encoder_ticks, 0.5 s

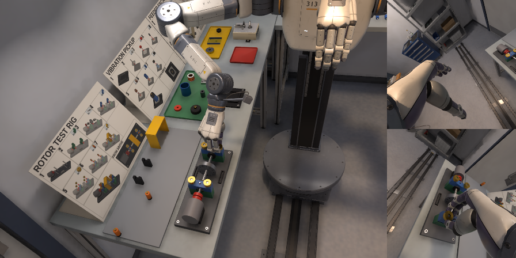R joints 95 64 -116 116 44 -57 79, 536 -299 95, 0 0 -100, 99 -14 0, 14, tips 14 32 124, 24 62 126, 6 58 124, -10 43 56, -22 41 51. L joints 108 12 -60 92 70 -115 70, 507 -9 487, 0 0 -100, -100 0 0, 96, tips 15 12 123, 21 -106 124, 4 -106 125, -13 -107 122, -28 -104 102. Torso joints 747. Base. Camera 1190 -36 948, -61 -32 -73, -30 94 -16
3127,2782,733,3368,2544,1405,2943,14,14,32,124,24,62,126,6,58,124,-10,43,56,-22,41,51,3272,2182,1365,3091,2842,740,2847,96,15,12,123,21,-106,124,4,-106,125,-13,-107,122,-28,-104,102,747,0,0,2048

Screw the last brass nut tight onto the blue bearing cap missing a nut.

3051,2550,834,3213,2730,904,3620,0,20,53,116,21,47,121,5,50,120,-11,43,55,-21,41,51,3268,2184,1364,3093,2840,743,2848,96,15,12,123,21,-106,124,4,-106,125,-13,-107,122,-28,-104,102,750,0,0,2048
